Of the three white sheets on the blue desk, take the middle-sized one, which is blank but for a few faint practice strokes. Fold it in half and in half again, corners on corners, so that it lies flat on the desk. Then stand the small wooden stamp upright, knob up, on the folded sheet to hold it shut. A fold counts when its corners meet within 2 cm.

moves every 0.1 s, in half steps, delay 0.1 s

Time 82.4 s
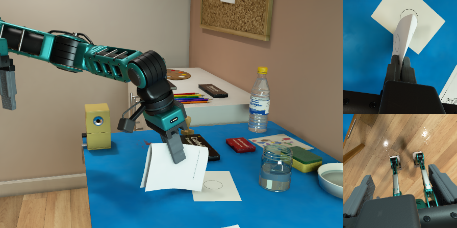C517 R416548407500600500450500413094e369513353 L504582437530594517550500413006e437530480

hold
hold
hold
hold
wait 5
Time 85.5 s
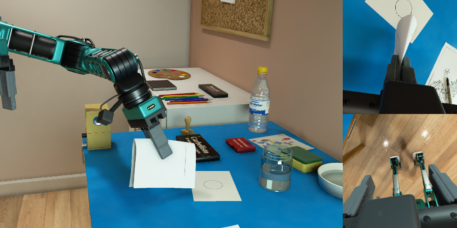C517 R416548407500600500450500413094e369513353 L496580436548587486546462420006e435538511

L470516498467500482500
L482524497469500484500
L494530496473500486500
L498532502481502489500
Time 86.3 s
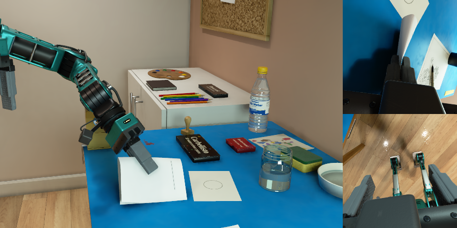C517 R416548407500600500450500413094e369513353 L489592438561570462537433436006e426546526

L491522517514500507514
L491516517521500511500
L489512519525500515534
L489510519531500518500
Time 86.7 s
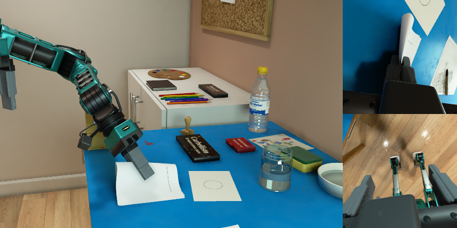C517 R416548407500600500450500413094e369513353 L487596442556578472541445428015e428545524

L489506519537500520540
L489506521541500522532
L489510521541498524500
L493510512539498524500
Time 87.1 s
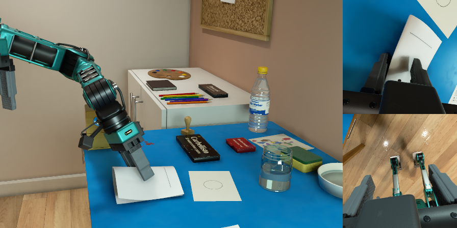C517 R416548407500600500450500413094e369513353 L484598447542591496548475416051e432543514

L496510506537500522500e518488431
L494488508519500521500
L491462515499502520500
L486454529493534520500
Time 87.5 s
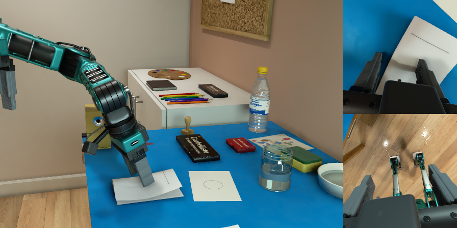C517 R416548406500600500450500413094e369513353 L483597449526596515550500413060e435540507

L480460535493576520512
L482474527495596522500
L485490515499602524523
L490500503505604522500e506484498
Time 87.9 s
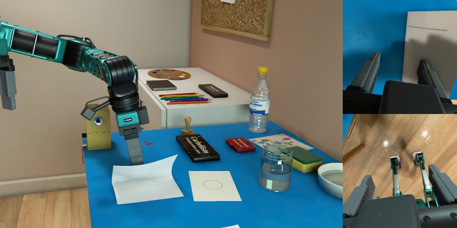C517 R416548407500600500450500413094e369513353 L479589455513599500495500400074e433536518

L496506494509604520515
L503512486507602514500
L509520481504598506500
L511524479502566500500
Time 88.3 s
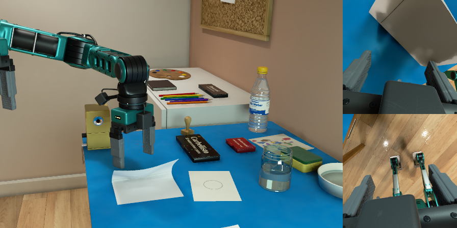C517 R416548407500600500450500413094e369513353 L479591453500600500425500434094e435534512

L513524479
L511526481500504500500
L509528483
L505528488
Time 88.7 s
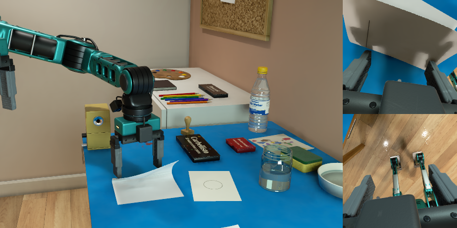C517 R416548407500600500450500413094e369513353 L481597448500600500413500450094e436537506

L504524494
L502518498
L502512500
L500508500
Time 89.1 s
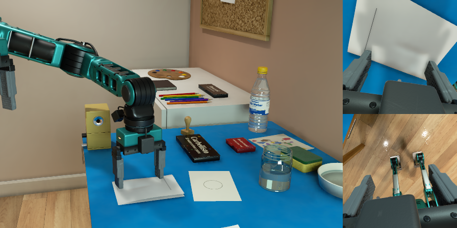C517 R416548407500600500450500413094e369513353 L482602447500600500413500450094e436538504

L500506500
hold
L500504498
L502492496
L504478494
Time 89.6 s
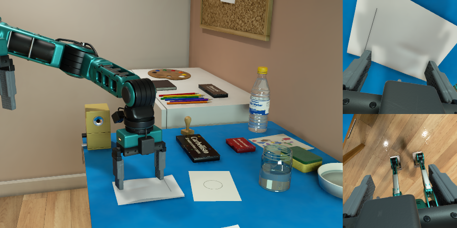C517 R416548407500600500450500413094e369513353 L482602447500600500413500450094e436538503

L509470483
L514474471
L518486467
L518496469
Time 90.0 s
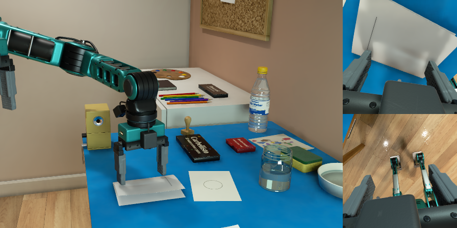C517 R416548407500600500450500413094e369513353 L484596442500600500413500450094e437536497

L513498481
L504500494
hold
hold
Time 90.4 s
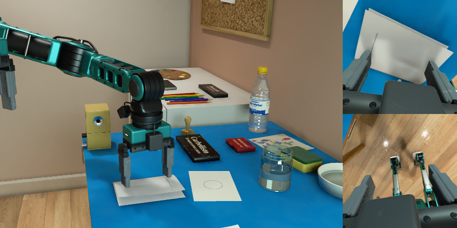C517 R416548407500600500450500413094e369513353 L487596439500600500413500450094e437536493

L500502500500514500500
L502504500500528500500
L502506500500530500500
L502506500500528500500
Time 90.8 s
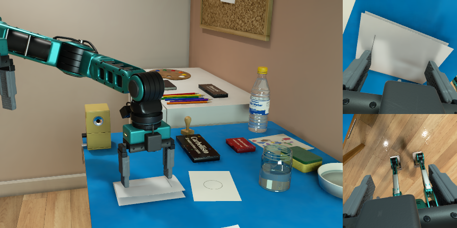C517 R416548407500600500450500413094e369513353 L487597439500600500407500462094e437536493

L500512500500518500500e500496500
L500518500
L502516500
L500516498
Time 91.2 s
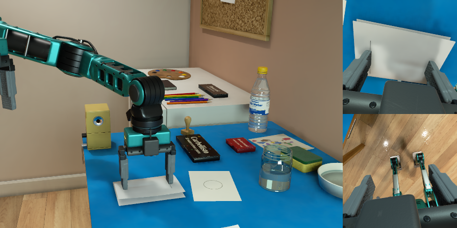C517 R416548407500600500450500413094e369513353 L487600439500600500404500473094e437536492

L500512500
L500510502
hold
hold
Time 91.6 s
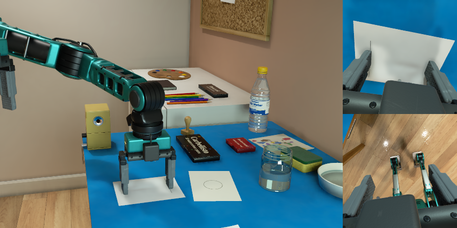C517 R416548407500600500450500413094e369513353 L487602439500600500404500472094e437537492

L500502500500500500490
L500502500500500500490
L500504500500500500490
hold
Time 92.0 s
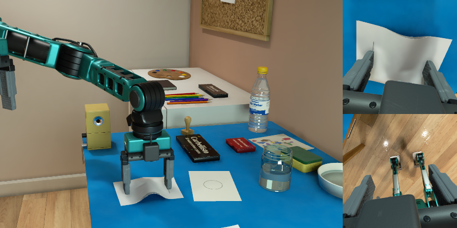C517 R416548407500600500450500413094e369513353 L487602439500600500404500472084e437537492

L500504500500500500490
L500502500500500500490
L500502500500500500503
hold
L500504502500500500494
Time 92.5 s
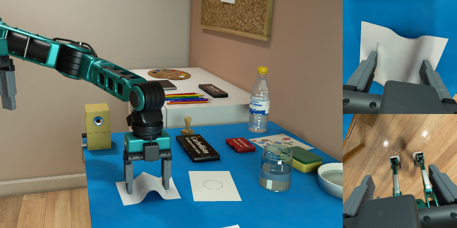C517 R416548407500600500450500413094e369513353 L487602439500600500404500472074e437537492

hold
L498502500502500500490
hold
L500502500500500500500
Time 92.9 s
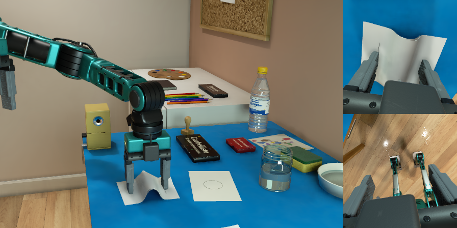C517 R416548407500600500450500413094e369513353 L487602439500600500404500472068e437537492

hold
hold
L500502500500500500492
hold
L500502500500500500503
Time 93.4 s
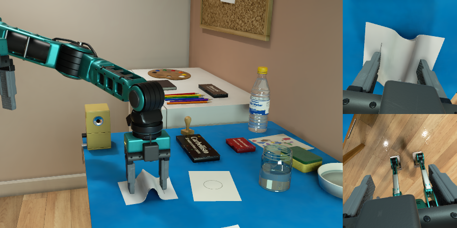C517 R416548407500600500450500413094e369513353 L487602439500600500404500472060e437537492

hold
L500502500500500500495
L500502500500500500490
L500502502500500500490
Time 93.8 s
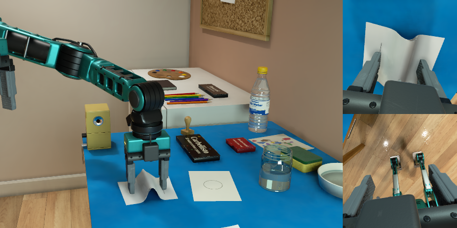C517 R416548407500600500450500413094e369513353 L487602439500600500404500473063e437537492

L500502502500500500494
L502502500500500500504
hold
L500502500
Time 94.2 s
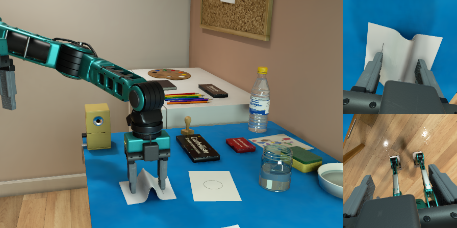C517 R416548407500600500450500413094e369513353 L487602439500600500404500473058e437537492

L500502500500500500490
L500502500500500500490
L500502500500500500490
L500502500500500500497
L500502500500500500504
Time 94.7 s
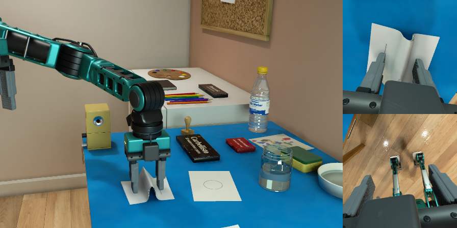C517 R416548407500600500450500413094e369513353 L487602439500600500404500473048e437537492

hold
L500500500500500500490
L500500500500500500490
L500498500500500500490
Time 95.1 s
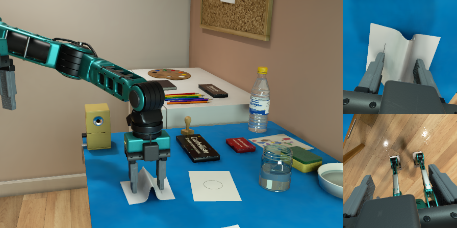C517 R416548407500600500450500413094e369513353 L487602439500600500404500473049e437537492

L500494500500500500490
L502492500500500500490
L502492500
L500492500500500500490
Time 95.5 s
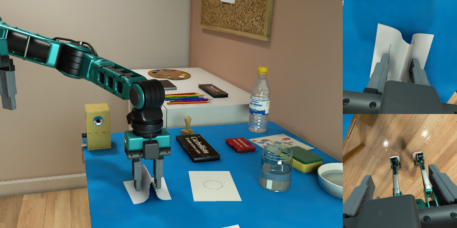C517 R416548407500600500450500413094e369513353 L487600439500600500404500473032e437536492

L500492500
L500490500500500500492
L500490498
L500492498500500500493
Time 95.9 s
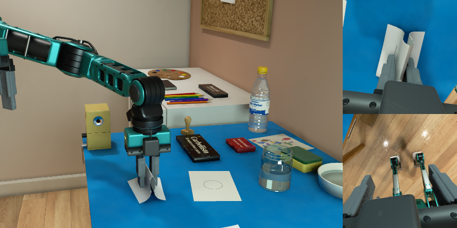C517 R416548407500600500450500413094e369513353 L487598439500600500404500473018e437536493

L500492500
L500490500500500500494
L500490500500500500494
L500492500
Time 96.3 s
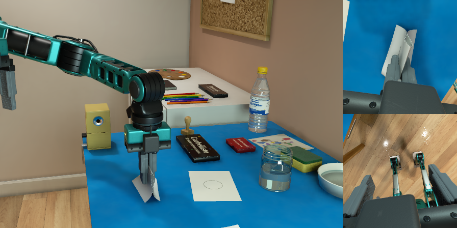C517 R416548407500600500450500413094e369513353 L487596439500600500404500473007e437535493

L500492500
L500492500
L500490500
L500488500
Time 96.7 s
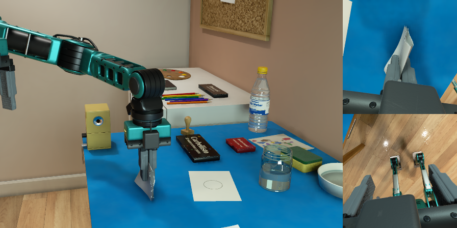C517 R416548407500600500450500413094e369513353 L487594439500600500404500473007e437534493

L500484500
L498482500
L500488500
hold
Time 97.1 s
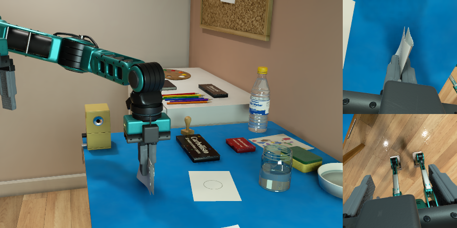C517 R416548407500600500450500413094e369513353 L487591439500600500404500473007e438533494

L500500500
hold
L500500500502500496500
L504498502505500484500
L510494503508500469500
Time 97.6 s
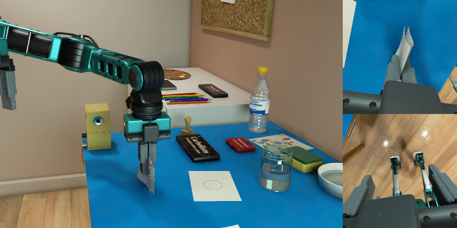C517 R416548407500600500450500413094e369513353 L487591439503600501404503473007e438533495

L512496503510500461500
L512500503510500459500
L512502503512500461500
L514504503512500461500
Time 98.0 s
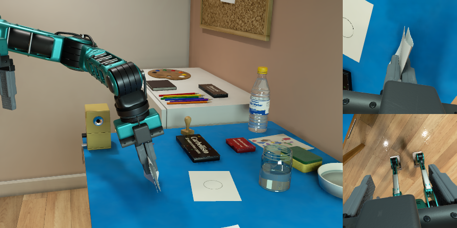C517 R416548407500600500450500413094e369513353 L490590440531595509409533474007e438533500

L512508503510500463500
L510512503510500465500e498504502
L506514502508500469500
L500514498507500474500
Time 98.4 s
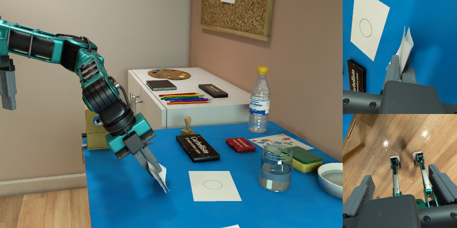C517 R416548407500600500450500413094e369513353 L492592441556581516422558478007e437535500

L494518498505500484500
L490520497
L486518497498500504500
L484516497497500514514
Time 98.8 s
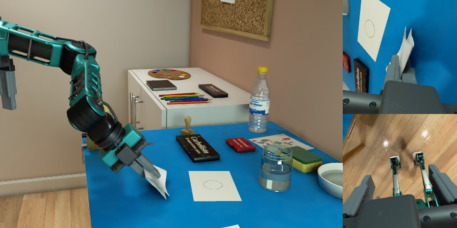C517 R416548407500600500450500413094e369513353 L491596440563575518428566479007e436537499

L482508495493500524500
L478502493492500533532
L478500493490500539500
L478502493488500543534
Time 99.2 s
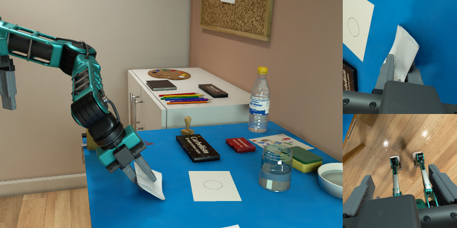C517 R416548407500600500450500413094e369513353 L486598439547587514416549476030e437537500

L478508493487500545500
L478512495487500547500
L486512497489500545500
L496508498488500539500
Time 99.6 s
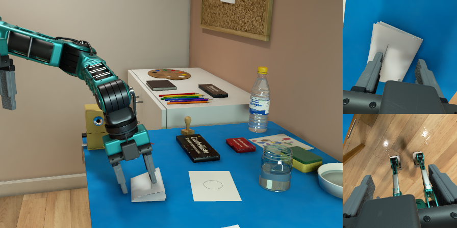C517 R416548407500600500450500413094e369513353 L481600437514599504405515473060e437537497

L498486498493500522500
L494462500498492506500
L482456495500458500500e505482514
L469468492500420500500e503488516
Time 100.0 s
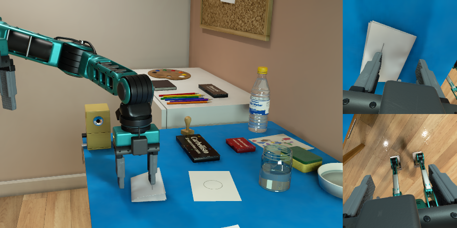C517 R416548407500600500450500413094e369513353 L480595437500600500406500466060e437535497

L474482493500402500500
L486492497500398500518
L498500500500396500500
L508504502500396500500
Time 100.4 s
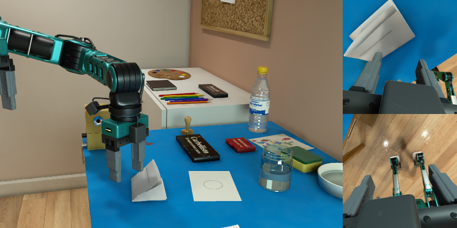C517 R416548407500600500450500413094e369513353 L475591436500600500454500411060e437536499

L512510503500398500500
L516514505500406500500
L518518505500442500500
L518520505
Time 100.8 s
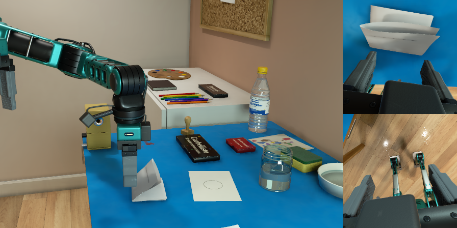C517 R416548407500600500450500413094e369513353 L478594437500600500525500403078e436538497

L514522503
L512526503e500500494
L508524502
L506520502
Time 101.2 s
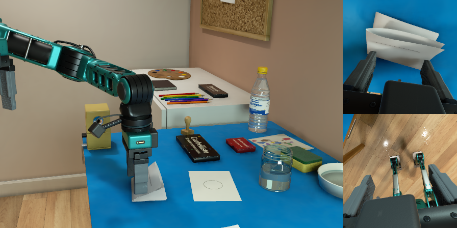C517 R416548407500600500450500413094e369513353 L482599438500600500527500404078e436539495

L502518502
L500514500
L500508500
hold
